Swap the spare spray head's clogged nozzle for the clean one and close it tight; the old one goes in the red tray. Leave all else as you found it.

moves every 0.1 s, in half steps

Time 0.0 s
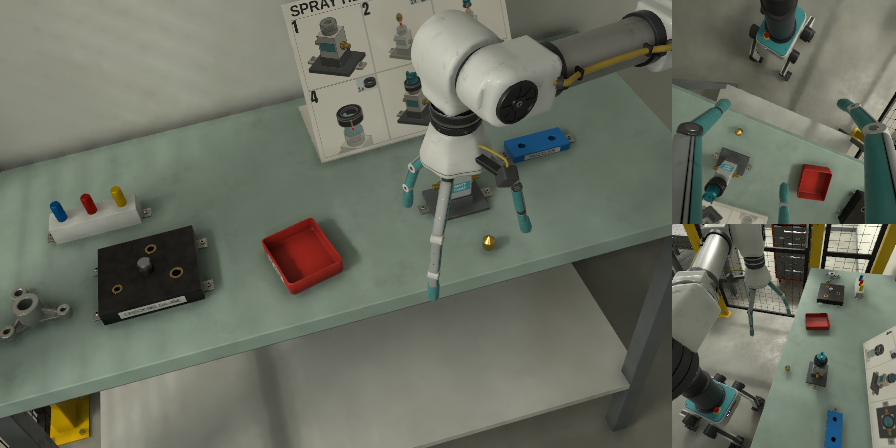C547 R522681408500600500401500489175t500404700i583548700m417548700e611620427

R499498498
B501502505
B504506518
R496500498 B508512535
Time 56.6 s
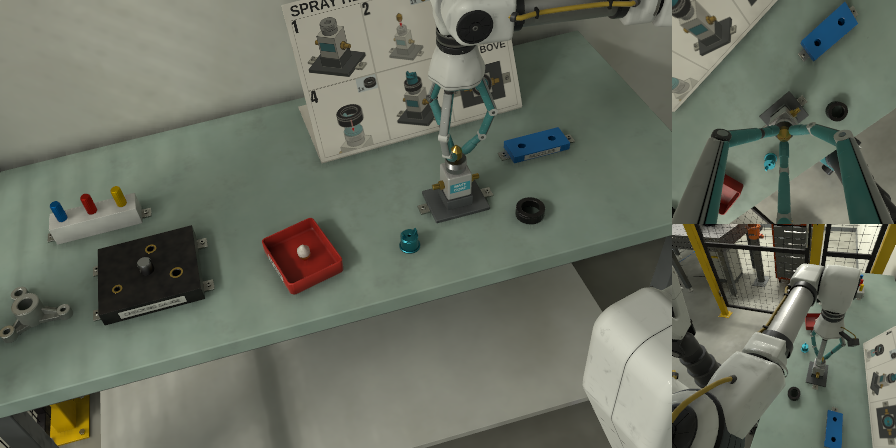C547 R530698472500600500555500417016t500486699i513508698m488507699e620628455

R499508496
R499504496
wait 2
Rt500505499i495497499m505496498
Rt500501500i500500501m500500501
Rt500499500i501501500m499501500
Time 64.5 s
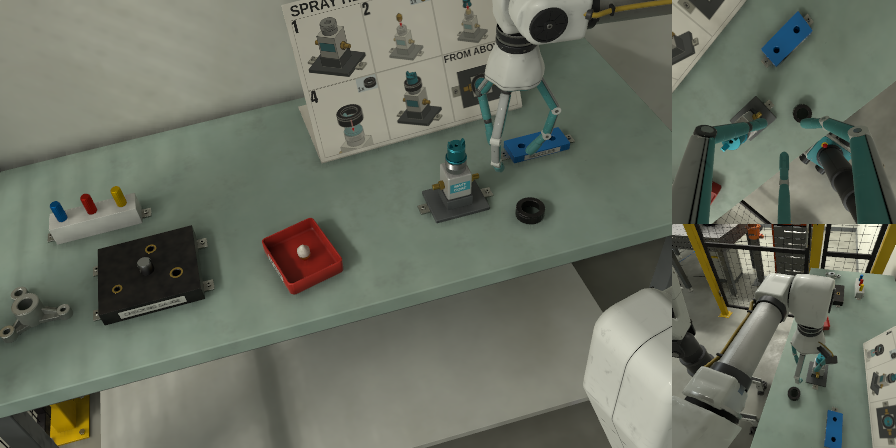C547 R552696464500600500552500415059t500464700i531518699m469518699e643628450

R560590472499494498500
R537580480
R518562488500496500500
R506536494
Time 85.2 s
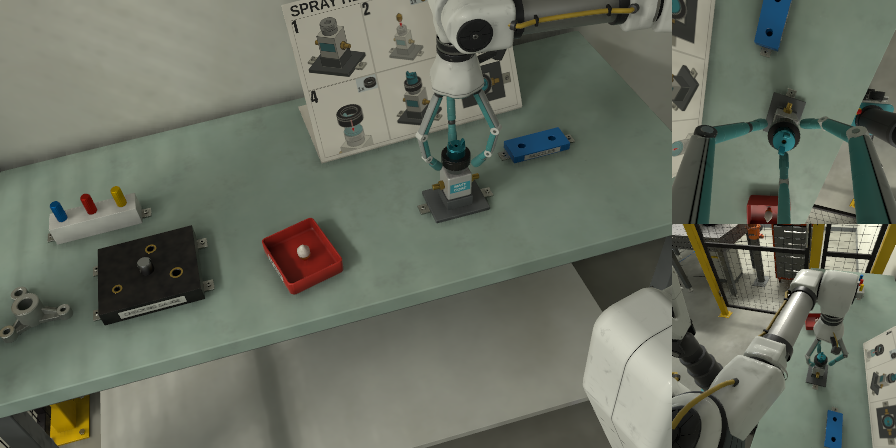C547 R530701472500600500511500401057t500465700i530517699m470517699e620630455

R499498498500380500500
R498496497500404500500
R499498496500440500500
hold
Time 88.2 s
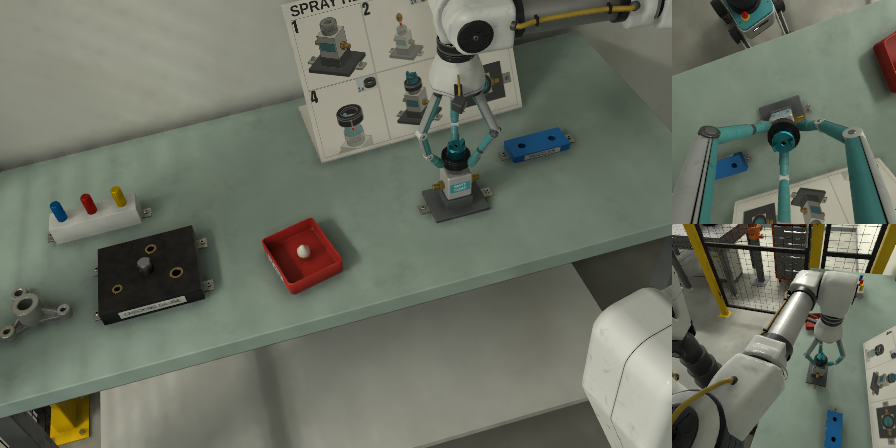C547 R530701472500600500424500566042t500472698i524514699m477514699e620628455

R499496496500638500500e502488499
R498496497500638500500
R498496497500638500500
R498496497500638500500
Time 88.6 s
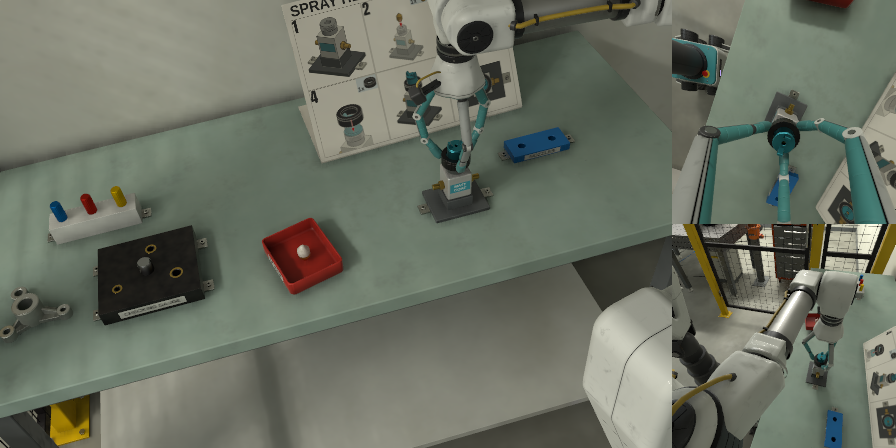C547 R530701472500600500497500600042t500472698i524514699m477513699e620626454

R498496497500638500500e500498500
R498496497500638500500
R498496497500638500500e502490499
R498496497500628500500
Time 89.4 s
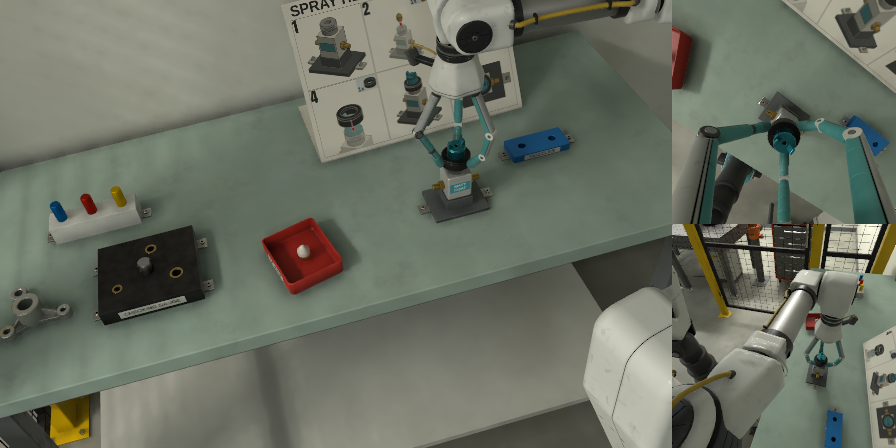C547 R530701471500600500595500533042t500472698i524514699m477514699e620625454

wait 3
Rt500508498i488492497m511493497
Rt500501500i500500501m500500501
R499496498t500499500i501500500m499500500
R499496498500496500500t500498500i501500500m499500500
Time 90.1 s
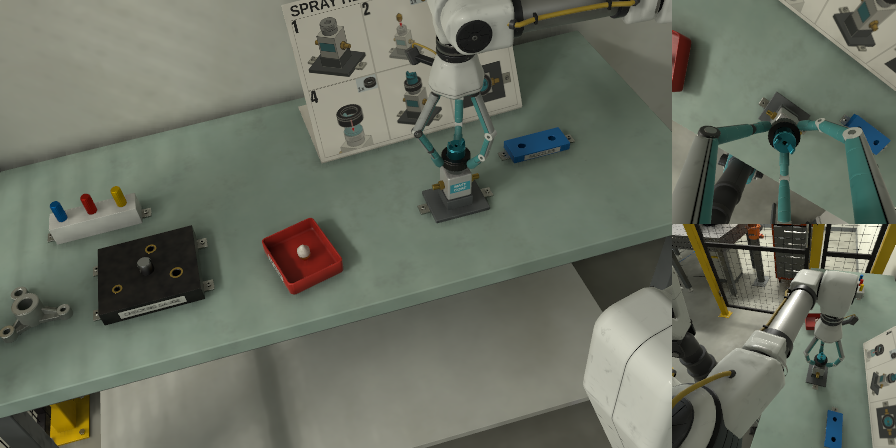C547 R530701471500600500595500532046t500471699i526516700m475515700e620625454

R499496498500474500500t500498500i501500499m499500499
R499498498500444500500t500497500i502501500m498501500e504500499
R499498498500410500500i503501500m497502500
R501498497500384500500m498501500
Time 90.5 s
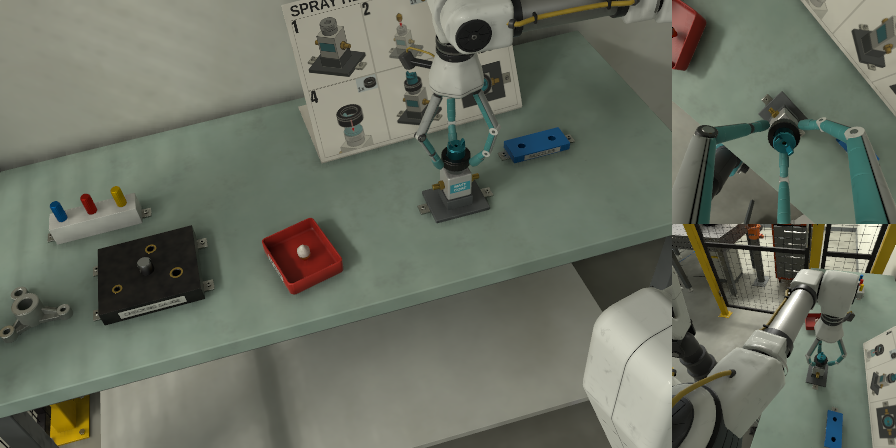C547 R530701472500600500582500557051t500468699i528516699m473516699e620625454

R501498497500370500500i502501500
R501498497501364502500t500499500m499501500e503506501
R499498498501362502500t500498501i501501500m498501500
R499496498500362500500
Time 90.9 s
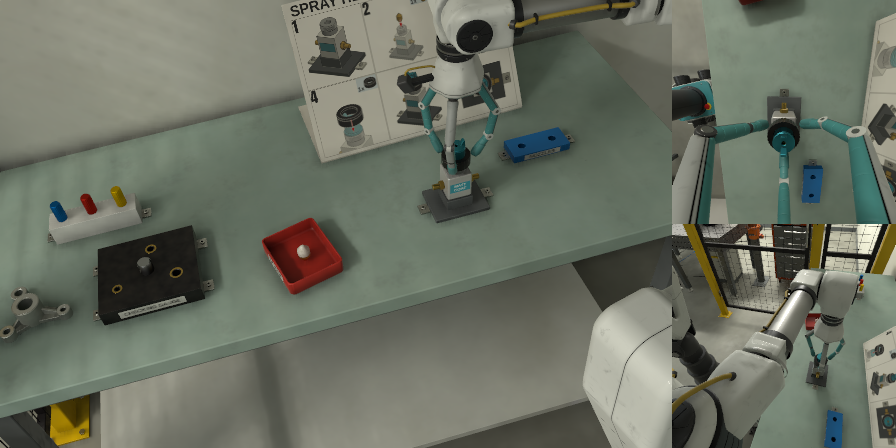C547 R530701472500600500517500599054t500467699i529517699m471517699e620626454

R498498497500362500500
R498498497500362500500t500499500i501500500e498508501
R499498496500362500500
R501498497500362500500e504500499
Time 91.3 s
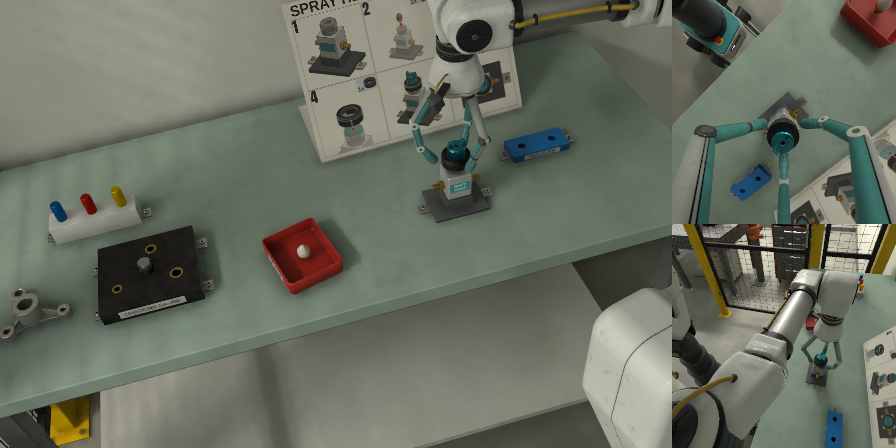C547 R530701472500600500439500579057t500465700i530517699m470517699e620627454

R501498497500362500500
R501498497500362500500
R499498496500362500500
R498498497500362500500e500504500
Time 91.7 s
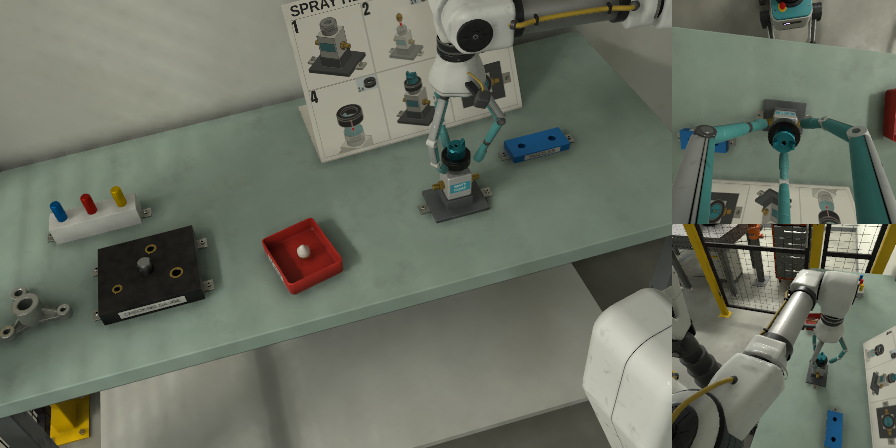C547 R530701472500600499400500508057t500465699i530517699m470517699e620628455

R498496497500362500500
R499496498501362502500
R499498498501362502500
R499498498501362502500e503506501
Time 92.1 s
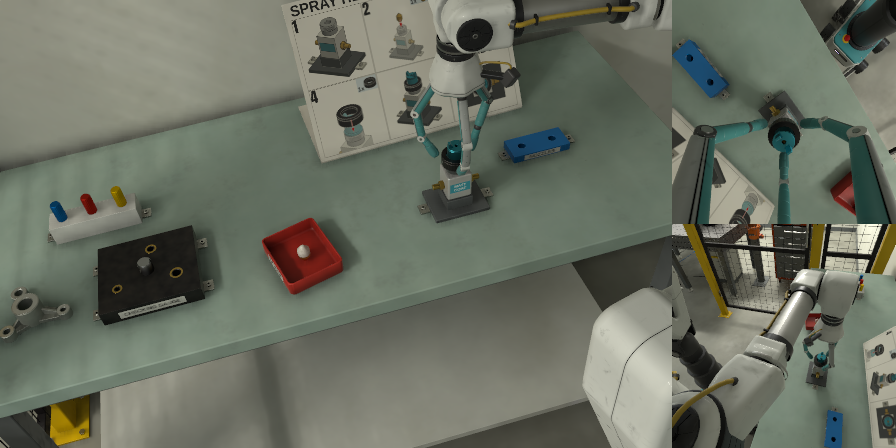C547 R530701472500600499427499432057t500465699i530517699m470517699e620629455

R499498496502362499500
R498496497502366499500
R499498496502382499500e500502500
R501498497500404500500
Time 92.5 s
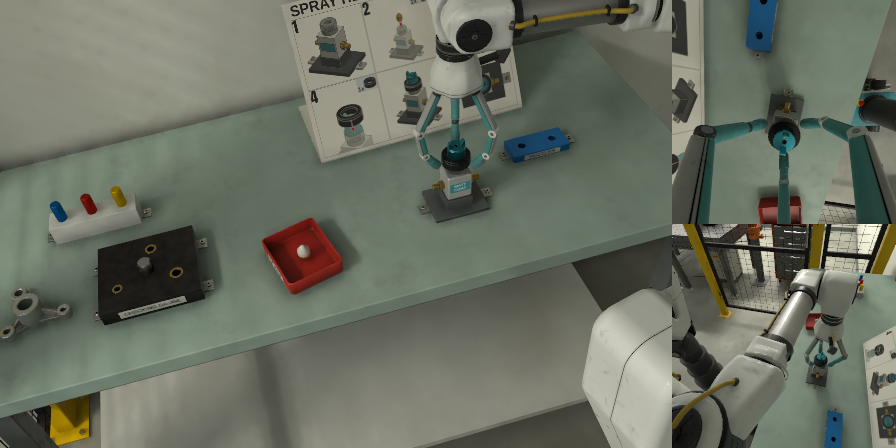C547 R530701472500600500497500400057t500465699i530517699m470517699e620630455

R501498497500440500500
hold
hold
hold
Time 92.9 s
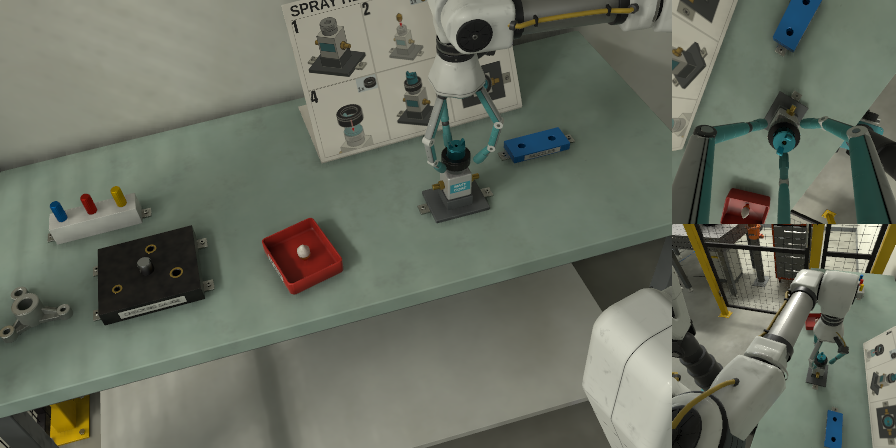C547 R530701472500600500524500403057t500465699i530517699m470517699e620630455

hold
Rt500506500i495497500m504498500
Rt500511500i490495500m509495500
Rt500505499i494497499m506497499
Rt500515496i481489494m519489494
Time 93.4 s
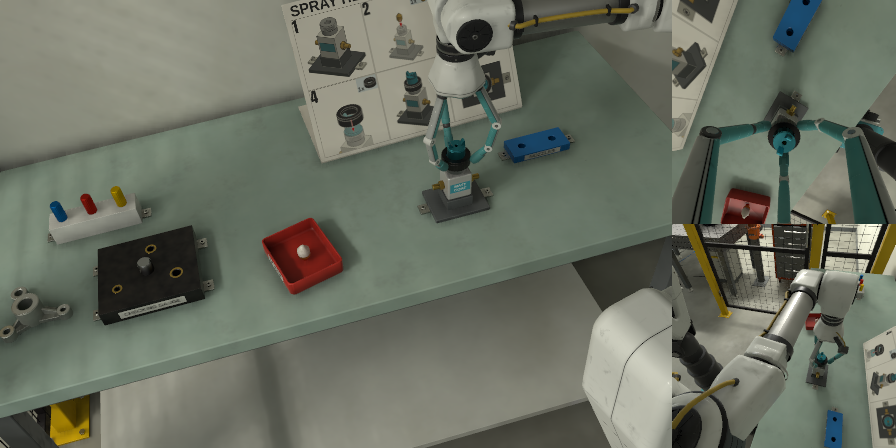C547 R530701472500600500523500403045t500471699i525514700m475515699e620630455

Rt500527490i466480485m534480486
Rt500535487i457475480m543475480
R498496497500514500500
R498496497500538500500t500532489
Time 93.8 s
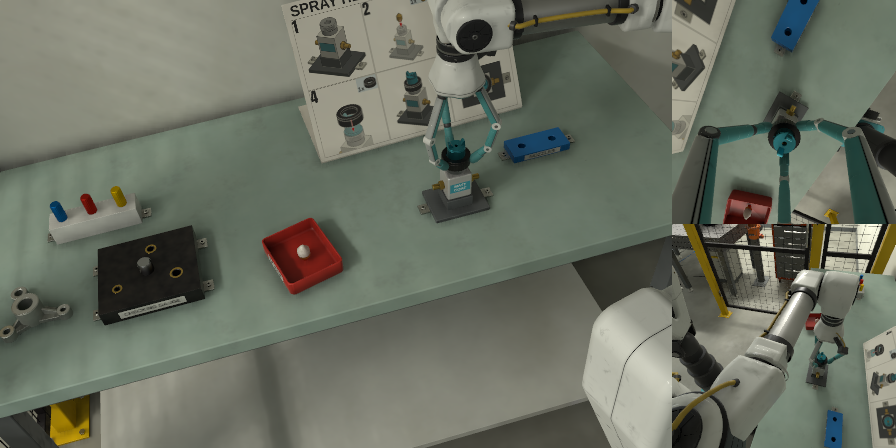C547 R530701472500600499519499402041t500474698i524513698m476515698e620630455

R498496497500572500500i458477481
R498496497502602499500e500498500
R498496497502622499500
R498496497502630499500e502490499
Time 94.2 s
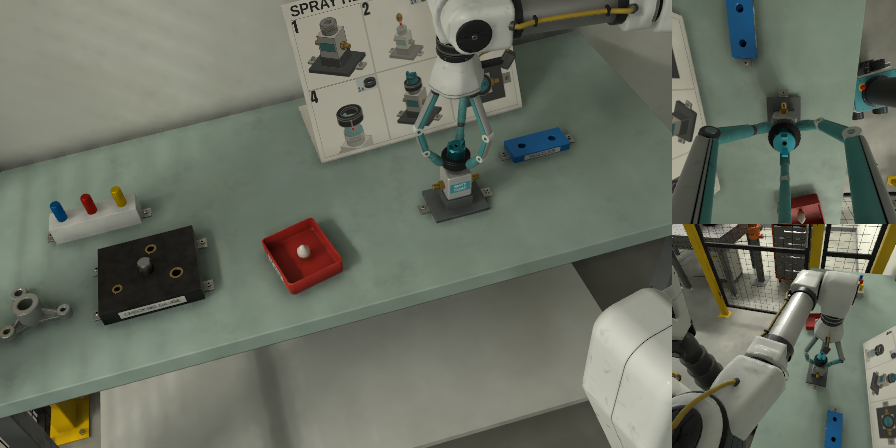C547 R530701472500600500460500408041t500474698i524512699m477515698e620630455

R498496497500634500500m540473481
R498496497500634500500i456479481
R498496497500634500500
R498496497502634499500e500496500
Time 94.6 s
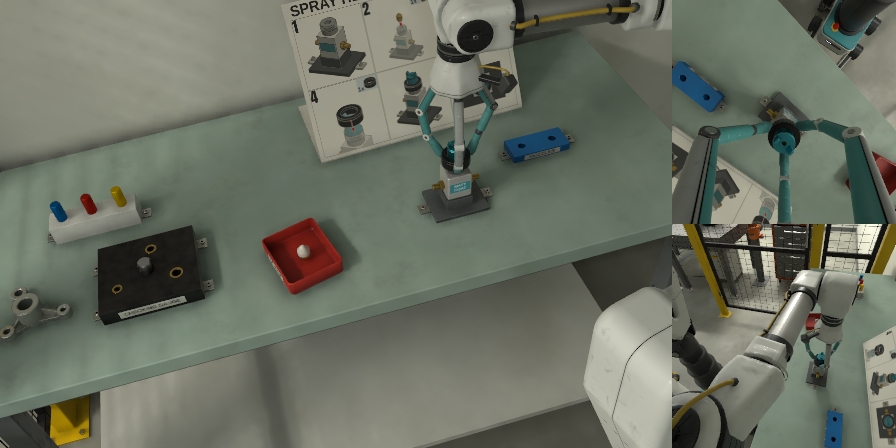C547 R530701472500600499406500465041t500474698i524513698m476514698e620629455

R496496498502634499500
R497496499502634499500
R497496499500634500500e500496500
R497496499500634500500
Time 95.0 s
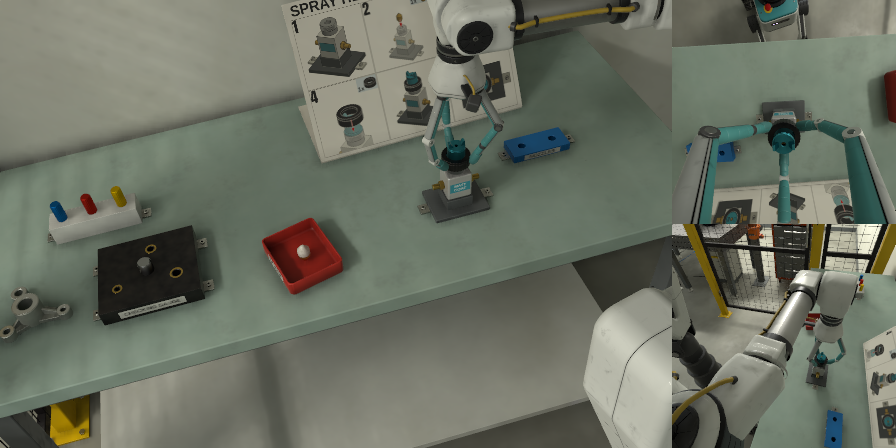C547 R530701471500600500410500543041t500473698i524513698m476514698e620628455

R497496499500628500500
R499496498500618500500e500496500
R500496500500602500500
R500496500500586500500
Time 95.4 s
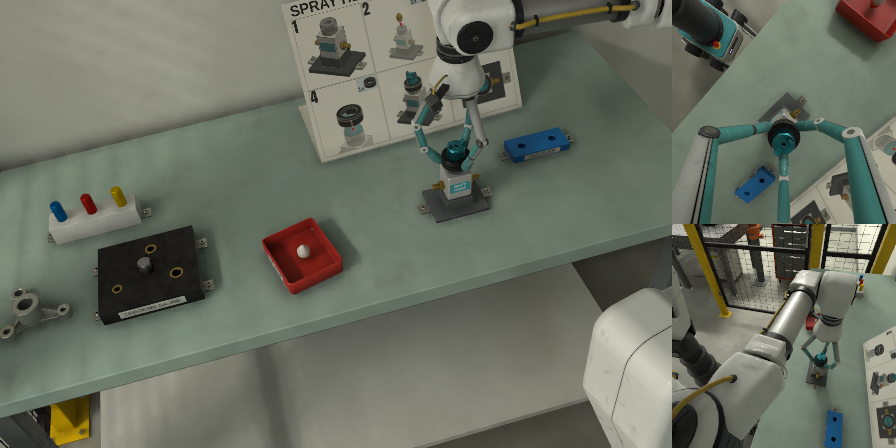C547 R530701471500600500458500591041t500473698i523513698m476514698e620627454

R500496500500570500500
R500496500500556500500e500496500
R500496500500548500500
R500496500500544500500
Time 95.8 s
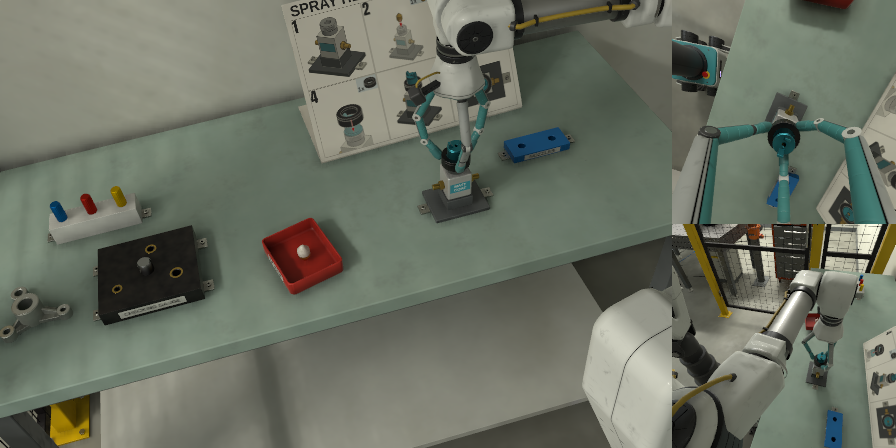C547 R530701471500600500491500600041t500473698i523513698m476514698e620627454

R500496500500544500500m542474480
R500496500500544500500
R500496500500544500500
R499496498500542500500
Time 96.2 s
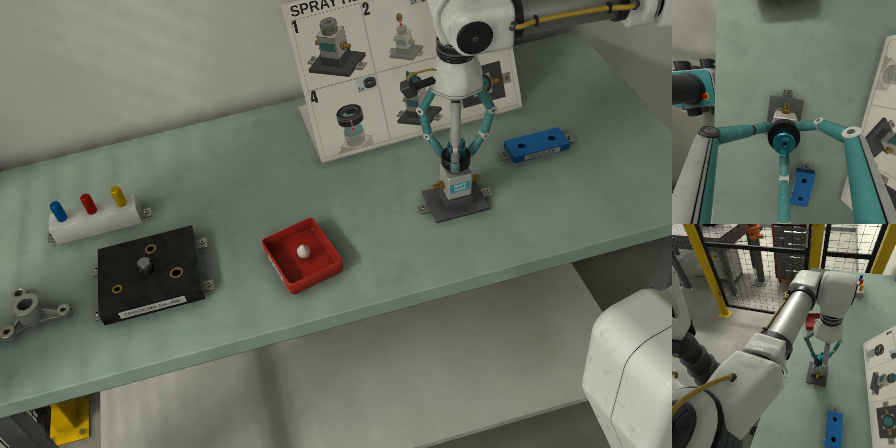C547 R530701472500600500517500599041t500473698i524512698m476514698e620627454

R499496498500542500500
R499496498500544500500i456480480e502492499
R500496500500544500500
R500496500500544500500
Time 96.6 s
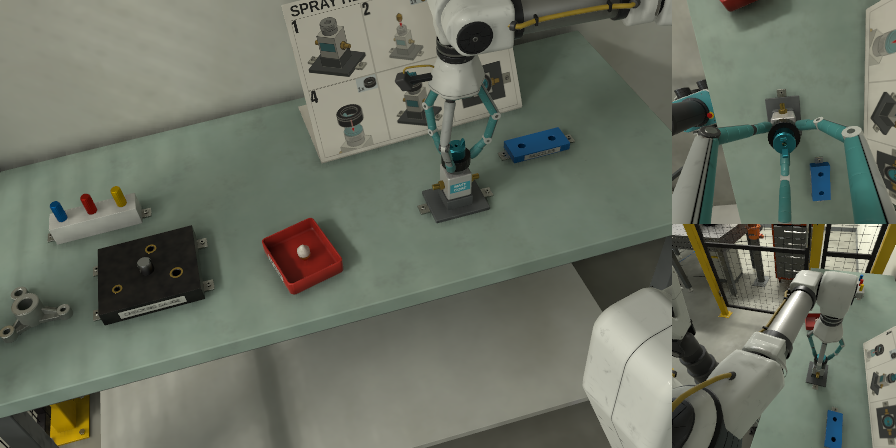C547 R530701471500600500541500591041t500474698i524511698m477515698e620626454

R500496500500538500500i455482480m540471480
R499496498500530500500
R499496498500522500500i454484480m538469480
R499496498500518500500
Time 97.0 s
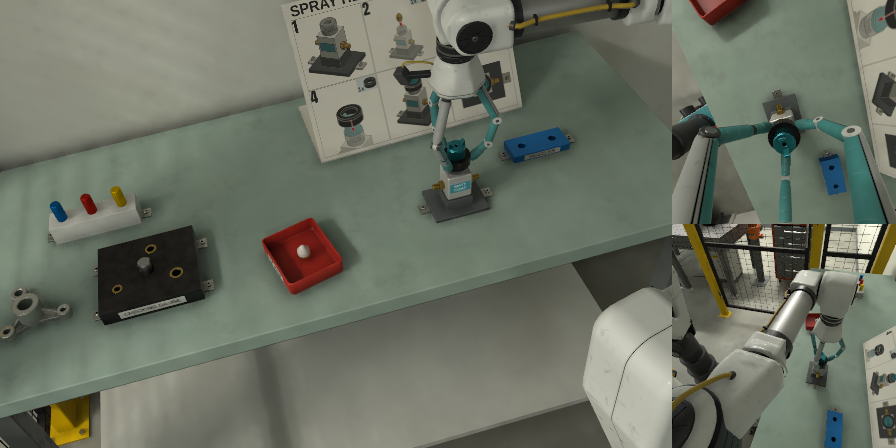C547 R530701471500600500556500583041t500474698i525511698m478516698e620626454

R500496500500516500500t500531489i453485480m538468480
R500496500500516500500
R499496498500516500500i452487480m537466479
R499496498500518500500
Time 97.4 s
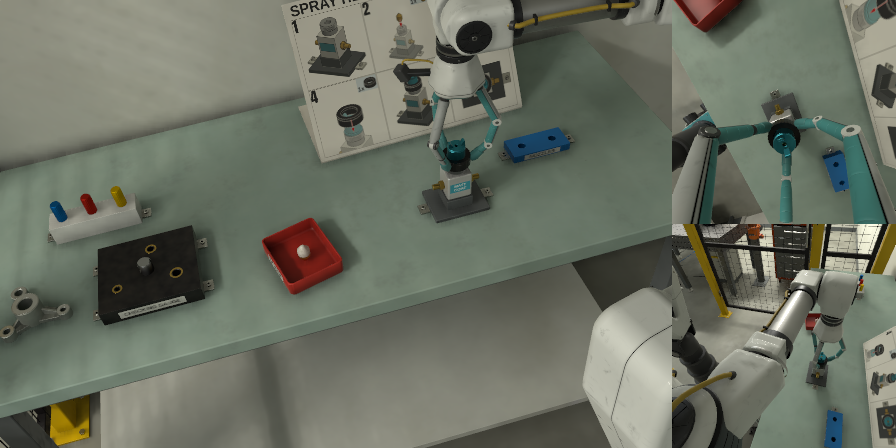C547 R530701472500600500562500578041t500474698i525509698m479518698e620626454

R499498498500498500500i451490480m536464479
hold
Ri450491480m535462479
R501498497
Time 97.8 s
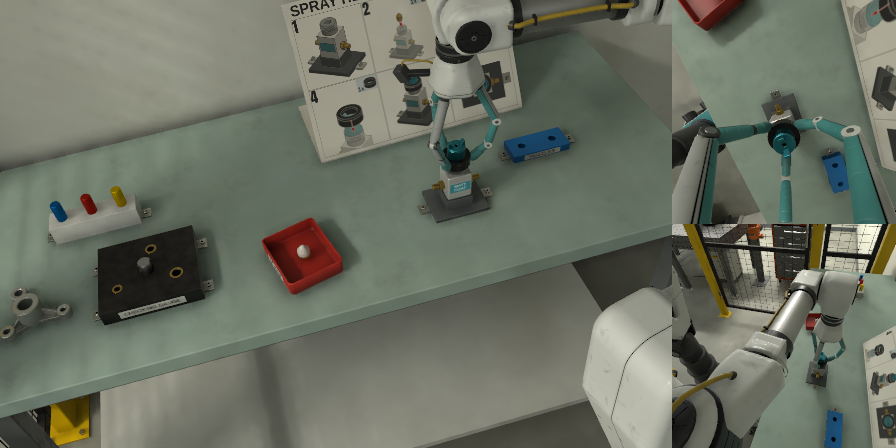C547 R530701472500600500560500580041t500474698i524510698m478517698e620626454

Ri451491480m535462479
Rt500524493i464487487m531477487
Rt500508498i487498497m510490497
Rt500499500i500501500m499500500
Rt500499500i500501500m498500500
Rt500499500i501501500m498500500
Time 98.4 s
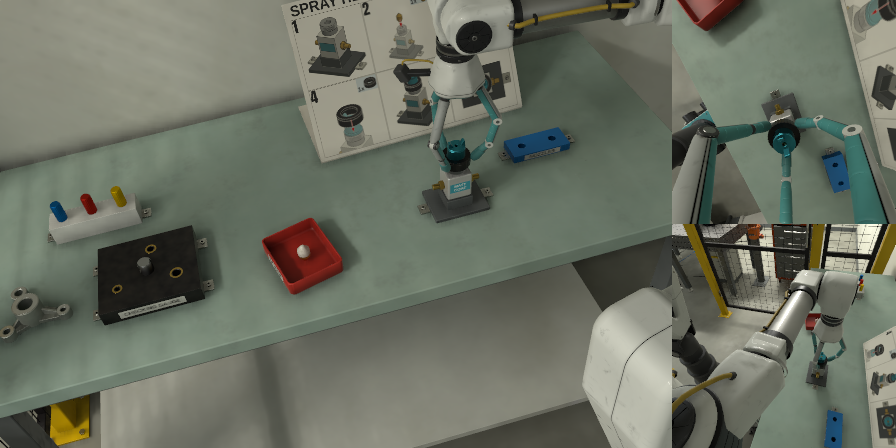C547 R530701472500600499560500580046t500471698i527510699m476518699e620626454

R501496497500494500500t500498500i501502500m498500500
R501494497500488500500t500494500i505505500m495502500
R501488497500484500500t500486501i511511501m489504501
R499478496500486500500t500482501i514512500m485506500
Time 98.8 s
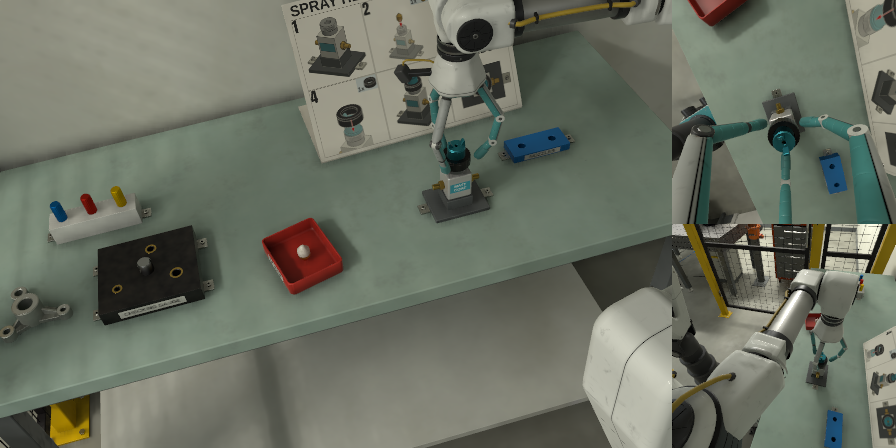C547 R530701472500600499555501584064t500461699i535518699m468521699e620626454

R499454496t500484501i513510500m485506500
R499428496i507505500m490504500
R499408496
R500398493
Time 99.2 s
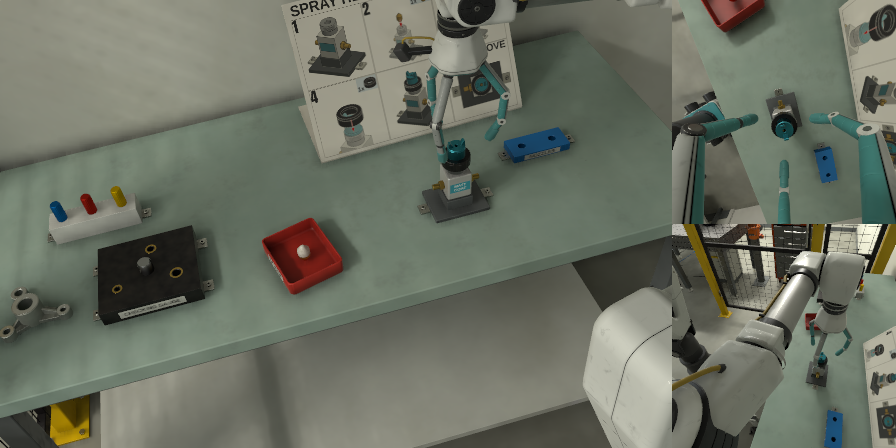C547 R530689471500600499553501585089t500449699i544525699m456526699e621622454

R503398479e502448492
R509402463e508448490
R513412443e517454489
R516424434e521460488
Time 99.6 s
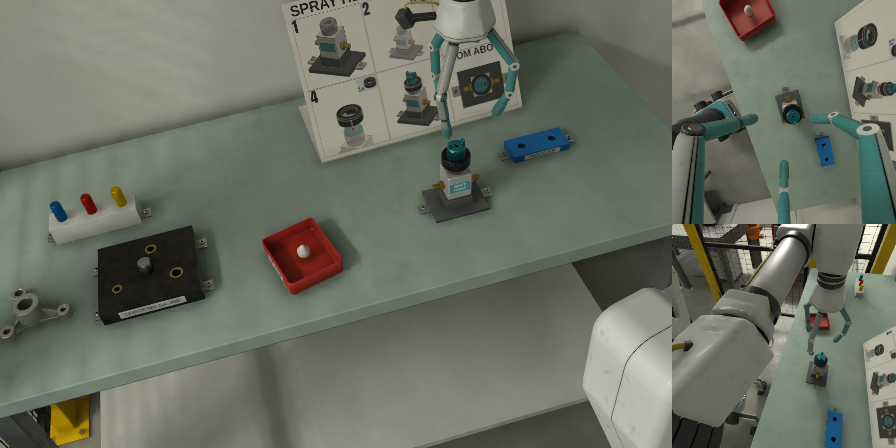C547 R532672465500600500553500585089t500449699i544525699m456526699e622613452

R516442437e518470491
R512456449
R507474467
hold
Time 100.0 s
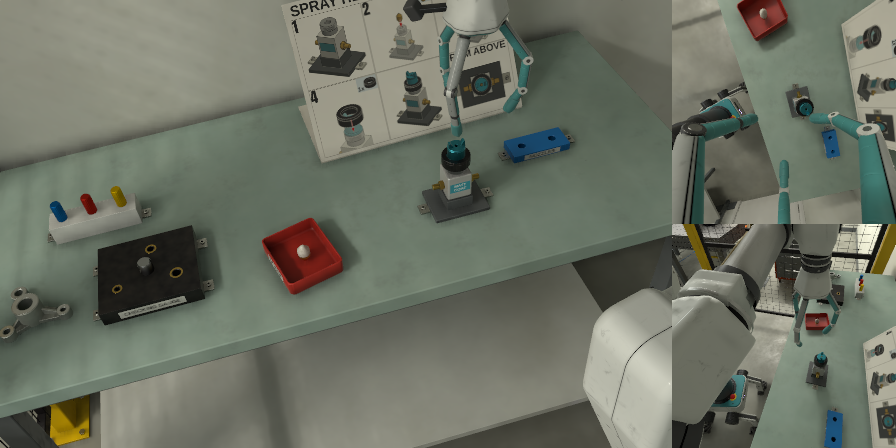C547 R534666457500600500553500585089t500449699i544525699m456526699e624608451

hold
hold
hold
hold
